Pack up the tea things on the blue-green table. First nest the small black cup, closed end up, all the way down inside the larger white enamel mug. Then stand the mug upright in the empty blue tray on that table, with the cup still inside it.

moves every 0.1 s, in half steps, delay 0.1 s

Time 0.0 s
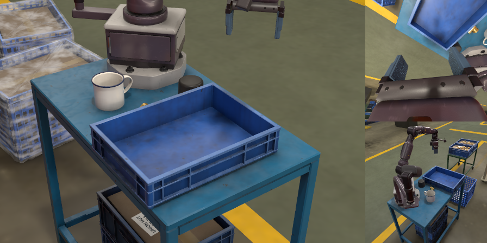C533 R541623532500600500402500518094e499556592

hold
R495510509500498500500
R487526523500496500500
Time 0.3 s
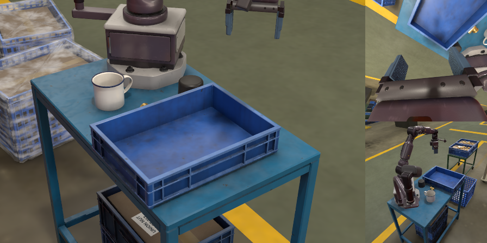C533 R541623532500600500402500518094e499556592

R476540541502494499500
R465550560503494500500
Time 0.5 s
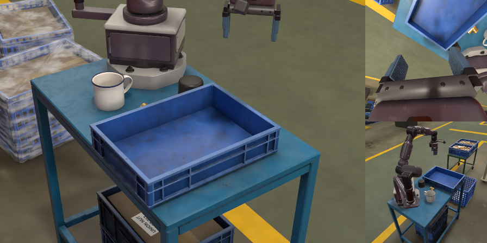C533 R539627535500600500401500516094e498554593

R457556571503494500500
R452556575500492500500
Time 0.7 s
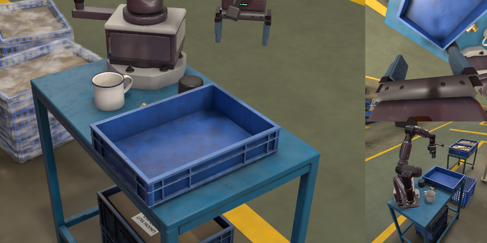C533 R534634544500600501401500513094e495551598

R450550576500492500500
R452546578503492500500
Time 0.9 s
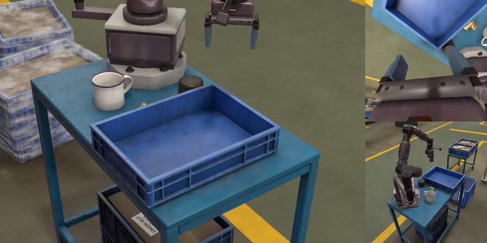C533 R529639550500600501401500510094e493549600

R450546579503492500500
R450546579503492500500
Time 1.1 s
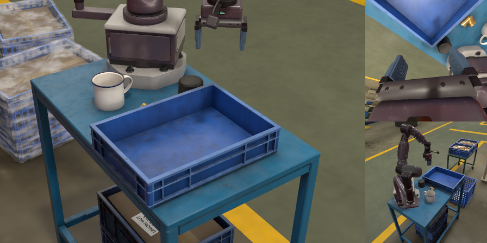C533 R524644559500600502400500507094e490547604

R450552576503492500500
R454560571503492500500
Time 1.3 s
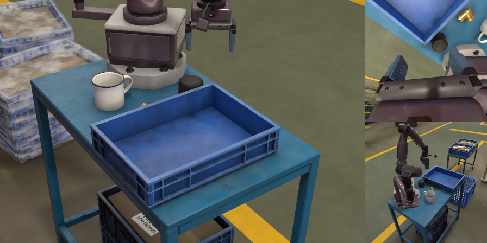C533 R518649567500600502400500504094e488546608

R459568562503492500500
R466576551503492500500
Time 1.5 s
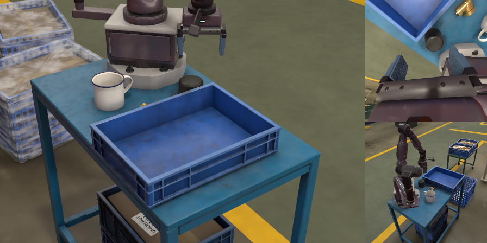C533 R513656575500600503400500501094e487545608

R475574537503492500500
R484566525503492500500
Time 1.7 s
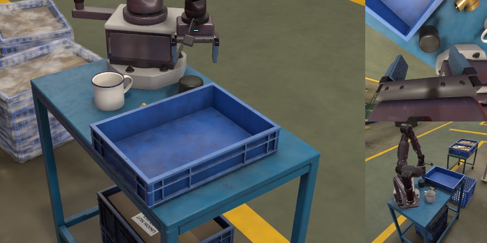C533 R510665580500600504400500498094e489547604

R493552513501494502500
R496538505501496502500
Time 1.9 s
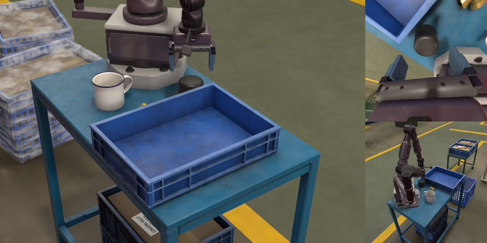C533 R508672582500600505400500495094e493550598

R498522501
R499508498500498500500
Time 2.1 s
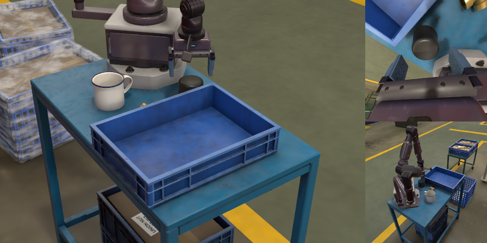C533 R508675583499600505400500494094e496553594

hold
hold
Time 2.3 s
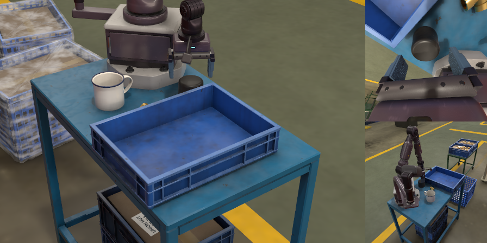C533 R508676582499600505400500493094e497554593

R500500500
R501510502
R501520502
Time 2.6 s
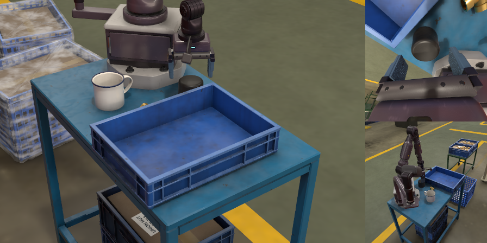C533 R508676582499600505400500493094e497554593

R501526502
R501524502
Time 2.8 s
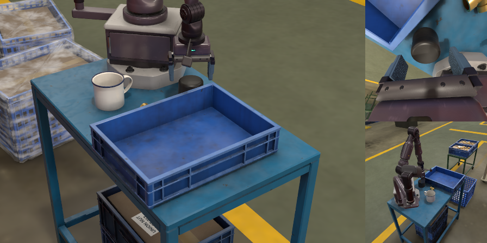C533 R508678583499600505400500493094e498556591

R500518500
R502512499
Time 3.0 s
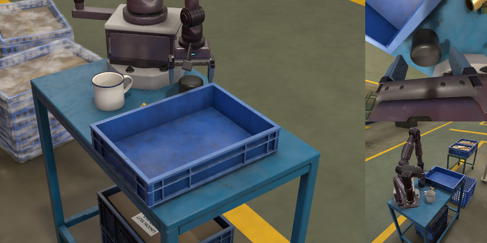C533 R508681583499600505400499493094e500558589

R502508499
hold
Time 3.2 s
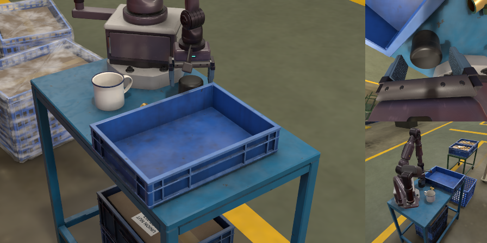C533 R508682583499600505400500493094e501559587

hold
R500498500500500500465
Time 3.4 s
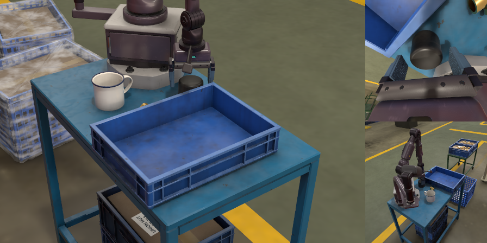C533 R508682583499600505400500493094e502559587

hold
R498500501
